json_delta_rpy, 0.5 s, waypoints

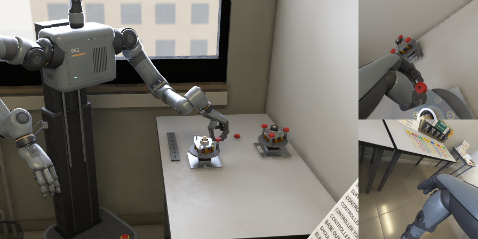R 443 -405 158, 0 0 -100, 100 0 0, 96, tips 17 -13 122, 29 106 123, 6 107 125, -18 107 121. L 558 343 114, -1 0 -100, -47 -88 0, 20, tips 17 -26 123, 25 -64 124, 6 -61 124, -13 -40 65. Base. Camera 1540 -895 883, -64 65 -40, 71 71 1

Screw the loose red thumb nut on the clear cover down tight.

{"right": {"position": {"x": 0.0, "y": -0.2, "z": 0.0}, "thumb": {"thumb_x": 0.0, "thumb_y": 0.1, "thumb_z": 0.0}, "index": {"index_x": 0.0, "index_y": -0.1, "index_z": 0.0}}, "left": {"position": {"x": 0.2, "y": -0.1, "z": 0.2}, "rotation": {"roll": -0.3, "pitch": -0.1, "yaw": -36.7}, "grip": 0.06, "thumb": {"thumb_x": 1.0, "thumb_y": -7.3, "thumb_z": -0.8}, "index": {"index_x": 0.0, "index_y": 4.7, "index_z": -1.0}, "middle": {"middle_x": 0.0, "middle_y": 3.7, "middle_z": -0.7}, "ring": {"ring_x": 0.0, "ring_y": 0.0, "ring_z": -4.8}}}
